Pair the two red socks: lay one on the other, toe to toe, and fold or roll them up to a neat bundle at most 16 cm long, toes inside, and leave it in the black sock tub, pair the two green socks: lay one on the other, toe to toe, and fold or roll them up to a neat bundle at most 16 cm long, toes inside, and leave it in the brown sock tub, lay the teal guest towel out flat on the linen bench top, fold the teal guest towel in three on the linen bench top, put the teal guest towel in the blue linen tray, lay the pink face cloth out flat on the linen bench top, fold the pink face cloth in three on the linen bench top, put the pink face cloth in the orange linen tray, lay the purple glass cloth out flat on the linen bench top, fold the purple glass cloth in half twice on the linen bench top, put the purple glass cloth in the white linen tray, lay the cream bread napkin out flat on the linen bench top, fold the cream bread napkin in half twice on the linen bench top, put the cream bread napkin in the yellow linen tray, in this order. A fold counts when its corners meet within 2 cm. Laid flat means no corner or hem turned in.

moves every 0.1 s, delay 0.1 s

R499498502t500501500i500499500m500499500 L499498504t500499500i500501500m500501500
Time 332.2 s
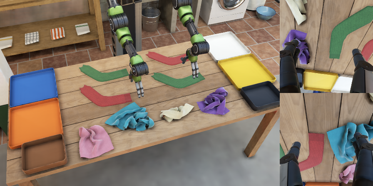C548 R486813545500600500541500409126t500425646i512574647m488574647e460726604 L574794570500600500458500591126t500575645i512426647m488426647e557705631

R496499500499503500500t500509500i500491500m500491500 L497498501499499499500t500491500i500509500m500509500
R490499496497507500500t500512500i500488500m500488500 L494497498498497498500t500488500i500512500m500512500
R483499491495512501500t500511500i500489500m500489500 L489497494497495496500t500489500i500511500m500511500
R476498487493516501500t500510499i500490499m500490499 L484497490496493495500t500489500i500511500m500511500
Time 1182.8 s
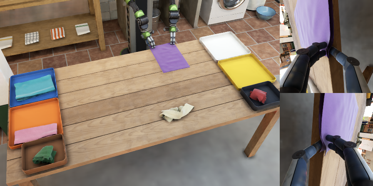C548 R518846695548562438538421451004t500487646i512506648m488511647e457755784 L562846709497562422502578562002t500514647i512494648m488494647e559755817

Rt500508497i500494497m500494498 Lt500489496i500505497m500505497
Rt500509496i500493496m500494497
Rm500495498
Rt500507497
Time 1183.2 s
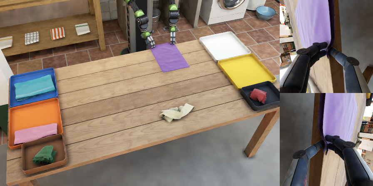C548 R518846696548562438538421451000t500490645i512505647m488509646e456755785 L562846709497562421502579562000t500511646i512495647m488494647e559755817

hold
Ri500493497
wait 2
R500492503499500500500 L499492503499500500500
R499484505499500499500 L498484504498500500500
R499472505497500498500 L497472505497500500500
R500463504496500497500 L498463504495500500500
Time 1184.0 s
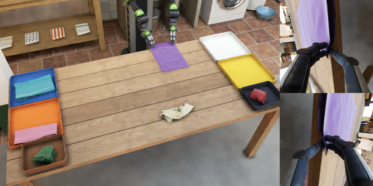C548 R518843697548561437537421452000t500490645i512505647m488508646e455755786 L561843710497561421502579561000t500509646i512494647m488495647e558755819

R500457503495500496500 L498457503494500500500t500495499i500504499m500503499
R500455502494500496500 L499455502493500501500
R500454501494500496500 L499454501493500501500
R500453501494500495500 L500454501492500501500t500495498
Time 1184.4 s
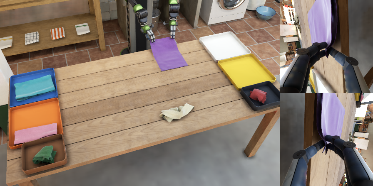C548 R518830697551556434534417456000t500490645i512505647m488508646e451755793 L561830711496556417502583556000t500509646i512494647m488495647e558755827

R500454501494500495500 L500453500492500500500
R500453501494500495500 L500453501492500500500t500494497m500505498
R499454502494500496500 L500454502493500500500t500495498m500504499
R499454503494500496500 L500454502493500500500
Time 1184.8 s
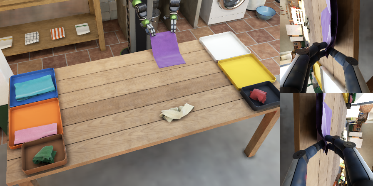C548 R518815697553549431530413461000t500490645i512505647m488508646e447754799 L561815710496549413502587549000t500509646i512494647m488495647e558754834

R498455504494500496500 L499455504493500500500
R498455506494500496500 L499455506493500500500
R498455507494500496500 L498455509493500501500m500504498
R498455509495500496500 L498455510493500501500
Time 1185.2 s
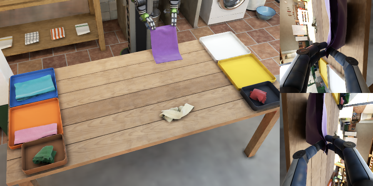C548 R518800698555542428526409467000t500490645i512505647m488508646e444753803 L561800712496543410502590543000t500509646i512494647m488495647e557754840

R497455511495500495500 L497455512493500501500
R496456513495500495500 L497455513493500500500
R495456515494500496500 L496455514493500500500
R495457517494500496500 L495456515493500500500
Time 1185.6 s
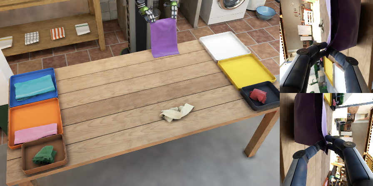C548 R517786701557536426522407471000t500490645i512505647m488508646e440752808 L560786715496536407501593536000t500509646i512494647m488495647e557752846

R495459518495500497500 L494460517494500500500
R495464518496500497500 L494464517495500500500
R496471515497500497500 L495471515496500500500
R496478512497500498500 L496478513497500500500
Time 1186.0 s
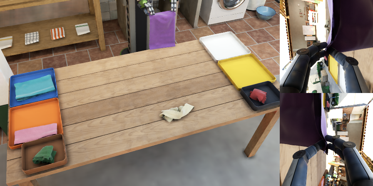C548 R515773707558530424519405476000t500490645i512505647m488508646e436750813 L558773720496530405501595530000t500509646i512494647m488495647e557750853

R497486507 L498486508
hold
L500497501499500500500
hold
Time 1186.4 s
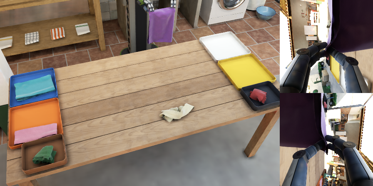C548 R514769709558528424517404478000t500490645i512505647m488508646e433749816 L557769723496528404501596528000t500509646i512494647m488495647e558749856

hold
R500500501 L500500501
hold
hold
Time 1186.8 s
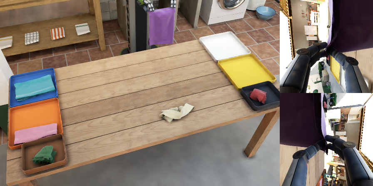C548 R514769709558528424517404478000t500490645i512505647m488508646e433749816 L557769722496528404501596528000t500509646i512494647m488495647e558749856

hold
hold
hold
hold
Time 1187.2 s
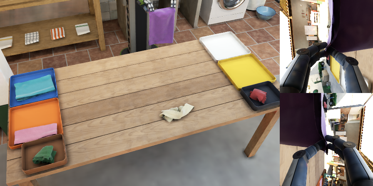C548 R514769709558528424517404478000t500490645i512505647m488508646e433749816 L557769723496528404501596528000t500509646i512494647m488495647e558749856

hold
hold
hold
hold
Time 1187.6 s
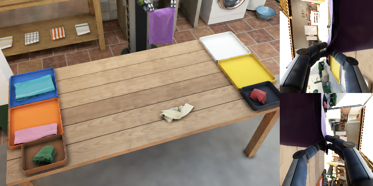C548 R514769709558528424517404478000t500490645i512505647m488508646e433749816 L557769723496528404501596528000t500509646i512494647m488495647e558749856

hold
hold
hold
hold
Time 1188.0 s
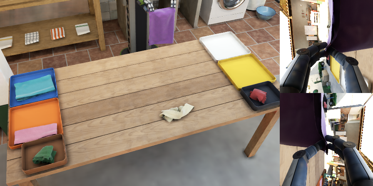C548 R514769709558528424517404478000t500490645i512505647m488508646e433749816 L557769722496528404501596528000t500509646i512494647m488495647e558749856

hold
hold
hold
hold
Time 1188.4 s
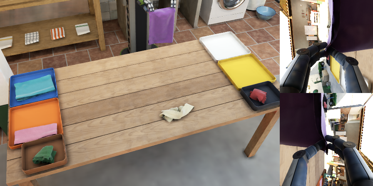C548 R514769709558528424517404478000t500490645i512505647m488508646e433749816 L557769722496528404501596528000t500509646i512494647m488495647e558749856

hold
hold
hold
hold
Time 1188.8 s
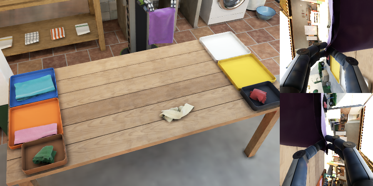C548 R514769709558528424517404478000t500490645i512505647m488508646e433749816 L557769722496528404501596528000t500509646i512494647m488495647e558749856

hold
hold
hold
hold
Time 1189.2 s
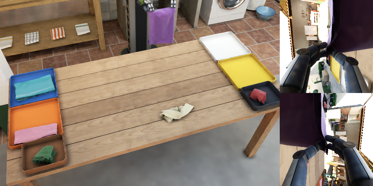C548 R514769709558528424517404478000t500490645i512505647m488508646e433749816 L557769722496528404501596528000t500509646i512494647m488495647e558749856

hold
hold
hold
R500500501 L499501501
R500505502 L499506502
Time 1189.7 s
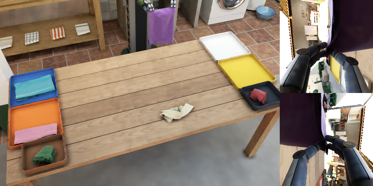C548 R514769709558528424517404478000t500490645i512505647m488508646e433749816 L557769722496528404501596528000t500509646i512494647m488495647e558749856

R499512503501500500500 L499512503501500500500
R500520501502500501500 L500520501
R501525496 L501524496502500500500
R504522487502500502500 L504523487503500500500
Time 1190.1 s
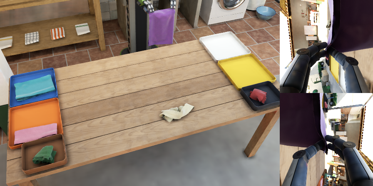C548 R514772710558529424517404477000t500490645i512505647m488508646e433749816 L557772723496528404501596528000t500509646i512494647m488495647e558749857

R507517478 L507516477
R509510470502500501500 L509510470502500500500
R510505467502499501500 L510505467502500500500
R511503466502500501500 L511504466503500500500
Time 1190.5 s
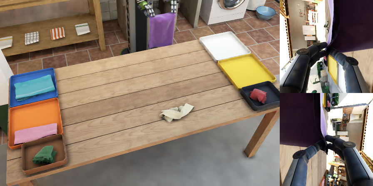C548 R516778704558531425519405476000t500490645i512505647m488508646e437751812 L559778717496531405501595531000t500509646i512494647m488495647e557751850

R510504466502500502500 L511504466
R510508468 L510507468502500500500
R509512469502500502500 L509512469502500500500
R509516471502500502500 L509516471503500500500
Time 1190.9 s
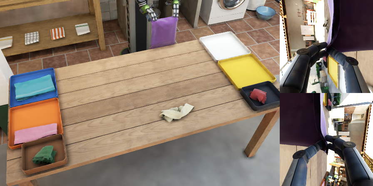C548 R520780693558533425520406474000t500490645i512505647m488508646e445754802 L563780706496533406501594533000t500509646i512494647m488495647e557754838

R508518471502500502500 L508518472
R508520472502500502500 L508519473503500500500
R508520473502500501500 L508520473503500499500
R508521474502500501500 L508521474503500499500
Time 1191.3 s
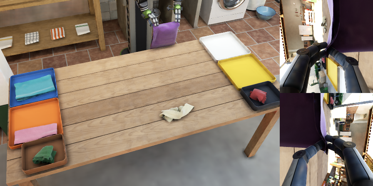C548 R523786683557536426522407472000t500490645i512505647m488508646e451755793 L565786696496536407501593536000t500509646i512494647m488495647e558755828

R507522475502500502500 L508522475503500500500
R507523476502500502500 L507523475503500500500i500505498
R507523476503500502500 L507523476503500500500
R507524476 L507523476503500500500
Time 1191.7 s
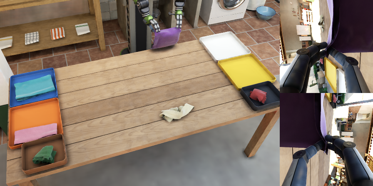C548 R525793674557538427524408470000t500490645i512505647m488508646e456755785 L568793688496539408501592539000t500509646i512494647m488495647e559755818

R507524476503500502500 L508523476503500500500
R507524476 L507524475503500500500t500494497m500505498
R507523476503500502500 L507524476503500499500t500494498m500504499
R507524476503500502500 L507524476503500499500t500494497m500505498
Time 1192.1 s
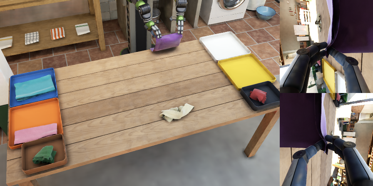C548 R528801666556542428526409467000t500490645i512505647m488508646e460754776 L571801679496542409501591542000t500509646i512494647m488495647e560754808

R507524476503500502500 L507524477503500500500t500493497i500506497
R507523478502500502500 L507523478503500500500t500492496i500507497m500506497
R506520480502501502500 L507521480503499500500t500491496
R505517484 L505517484i500508497m500507497
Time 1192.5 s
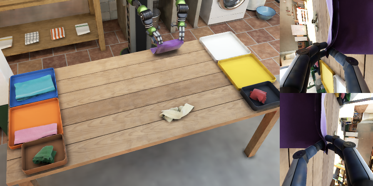C548 R531810658555545430527411465000t500490645i512505647m488508646e465751767 L573809671496545411502590544000t500509646i512494647m488495647e562751798

R503513488502500502500 L504512489502500500500
R502507493501500501500 L502507494t500492497i500507498m500506498
L501503498501500500500t500494498i500505498m500504498
R500501501 Lt500495498i500504498
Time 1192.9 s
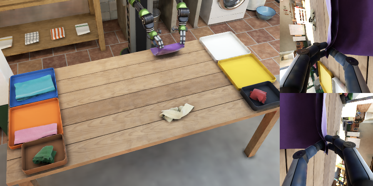C548 R532814653554547430529412463000t500490645i512505647m488508646e468749760 L575814667496547412502589547000t500509646i512495647m488495647e564749790

hold
hold
hold
Lm500504499
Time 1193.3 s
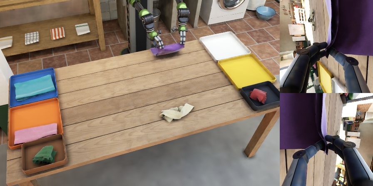C548 R532815653554547430529412463000t500490645i512505647m488508646e469749760 L575815667496547412502588547000t500509646i512494647m488495647e564748790

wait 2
R498500506501500501500 L498500506501500500500
R496502511 L496503512502500500500
R494506519502500502500 L494506519503500499500
R493509524503500502500 L493508524504500499500
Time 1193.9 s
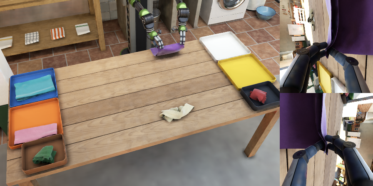C548 R532815654554548430529412462000t500490645i512505647m488508646e468749761 L574815668496548412501588548000t500509646i512494647m488495647e563749791

R492510527504500503500 L492511527505500499500
R492513528505500504500 L492512527506500500500
R492514527505500504500 L491515527506500500500
R492517527505500504500 L492516526506500500500
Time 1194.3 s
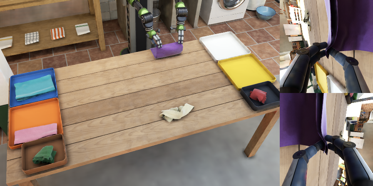C548 R529819662552552432532415459000t500490645i512505647m488508646e466751766 L572819676497552415502585552000t500509646i512494647m488495647e562751796

R492517526505500504500 L492518527507500500500
R492518526506500504500 L492517526507500500500
R492518526506500505500 L492517526508500499500
R492517525506500505500 L492517525508500499500
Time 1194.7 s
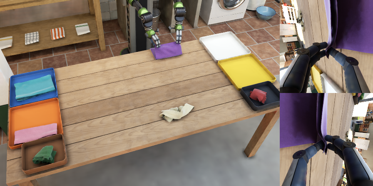C548 R527825671549559436536419454000t500490645i512505647m488508646e464752770 L569824684497559419502581559000t500509646i512494647m488495647e561752801

R492517524506500505500 L492516524508500500500
R493515521506500504500 L493516522507500500500
R495513518505500503500 L494513518506500500500
R496510514504500503500 L496511514
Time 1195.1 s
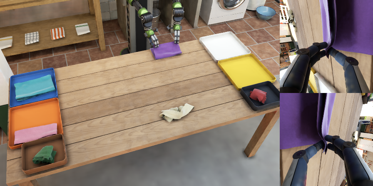C548 R524830678546565440540424449000t500490645i512505647m488508646e463753773 L567830691497565424502576565000t500509646i512494647m488495647e560753804

R497506509 L498507509503500500500
R498503505
hold
hold
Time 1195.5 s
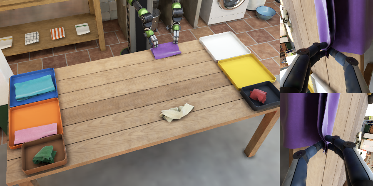C548 R523833681544568442542427446000t500490645i512505647m488508646e463753774 L566833695497568427502573568000t500509646i512494647m488495647e560753805

hold
R501495496499500499500 L501494496499500500500
R503490491498500498500 L502490491497500500500
R505484484497500497500 L505484483495500500500
R506481478496500497500 L507481478494500500500
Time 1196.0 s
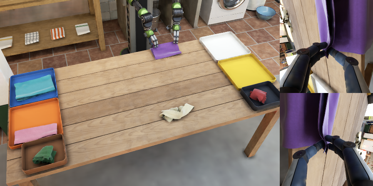C548 R523832680545568442542426447000t500490645i512505647m488508646e463753773 L566832694497568427502573568000t500509646i512494647m488495647e560753804

R508479474495500496500 L508479474494500500500
R509480472494500496500 L509480472494500500500
R509481471494500496500 L509481471494500500500
R509481469495500496500 L509481469494500500500
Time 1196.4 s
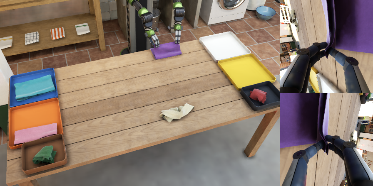C548 R526826673547563439539422450000t500490645i512505647m488508646e465752770 L569826686497563422502578563000t500509646i512494647m488495647e561752800

R509483468495500497500 L510485469494500500500
R509487467496500497500 L510488467494500500500
R510494467 L511494466497500500500
R511499465500500500500 L511500466
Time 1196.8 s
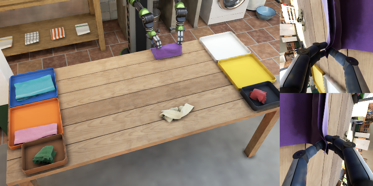C548 R529821662550558435536418455000t500490645i512505647m488508646e468750763 L572821675497558418502582558000t500509646i512494647m488495647e562750793

R511504465501500501500 L510505466502500500500
R511508466502500502500 L510508467
R510511470503500502500 L509510469504500500500t500494498i500505498m500504498
R509512472503500503500 L509511472504500500500m500505498
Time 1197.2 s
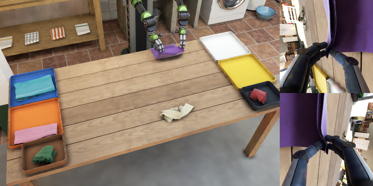C548 R533822651550558436536418454000t500490645i512505647m488508646e474744750 L576822664497558418502582558000t500509646i512494647m488495647e565743779

R507511476503500503500 L507510477504500500500t500492497i500506498
R505507483503500502500 L505505487503500500500i500507497m500506497e511434430
R502502492 Lt500491496e508447449
Lm500507497
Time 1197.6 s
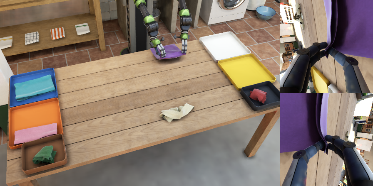C548 R536827642548561437538421452000t500490645i512505647m488508646e483730732 L578826655497561420502580561000t500509646i512494647m488495647e569727758

R498497504501500501500 Lt500492496m500506497
Lt500494498i500505498m500504498
L499496505501500500500t500495498i500504498
hold
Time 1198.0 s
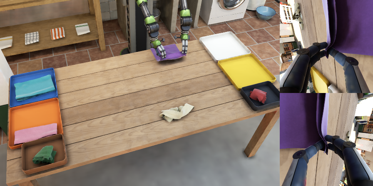C548 R536827641548562438538422451000t500490645i512505647m488508646e486722726 L579827655497561421502579561000t500509646i512495647m488495647e570719751

hold
hold
hold
hold
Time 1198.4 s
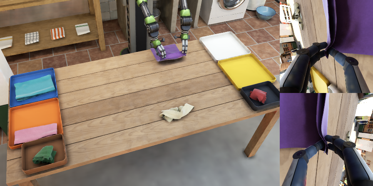C548 R536827641548562438538422451000t500490645i512505647m488508646e486722726 L579826655497562422502578562000t500509646i512494647m488495647e570719751

hold
hold
hold
hold
